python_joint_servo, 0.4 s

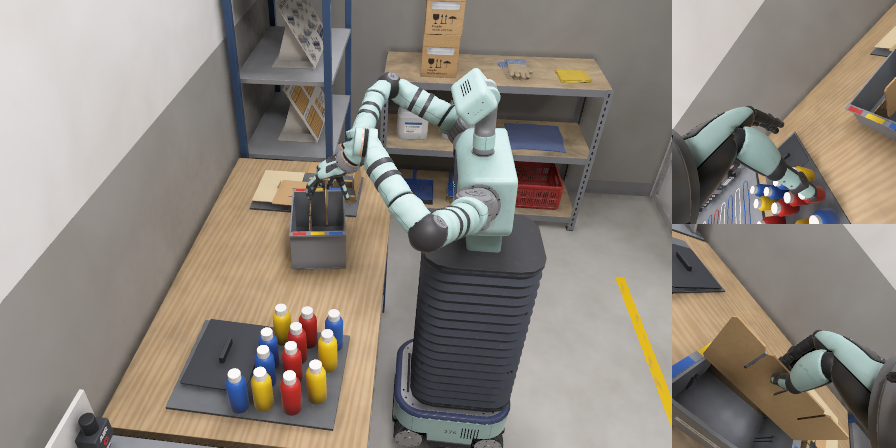R joints 112 44 -90 106 -134 77 -115, 500 6 276, 7 6 -100, 98 16 8, 0, tips 12 33 104, 18 44 105, 3 44 105. L joints 96 87 -54 113 124 -107 85, 450 273 422, 0 0 -100, -100 0 0, 81, tips 13 10 103, 18 -89 104, 3 -90 105. Torso joints 303. Base. Camera 246 1574 1307, 11 -79 -60, -99 -13 -1
right.servo_j([1.954, 0.769, -1.567, 1.851, -2.331, 1.348, -2.013])
right.gripper.move(0.000)
right.move_thumb(0.012, 0.033, 0.104)
right.move_index(0.018, 0.044, 0.105)
right.move_middle(0.003, 0.044, 0.105)
left.servo_j([1.683, 1.518, -0.934, 1.967, 2.170, -1.871, 1.477])
left.gripper.move(0.081)
left.move_thumb(0.013, 0.010, 0.103)
left.move_index(0.018, -0.089, 0.104)
left.move_middle(0.003, -0.090, 0.105)
torso.move(0.303)
base.move(0.000, 0.000, 0.000)

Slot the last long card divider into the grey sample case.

right.servo_j([1.935, 0.764, -1.585, 1.874, -2.390, 1.335, -1.972])
right.move_thumb(0.014, 0.046, 0.099)
right.move_index(0.017, 0.035, 0.101)
right.move_middle(0.004, 0.038, 0.103)
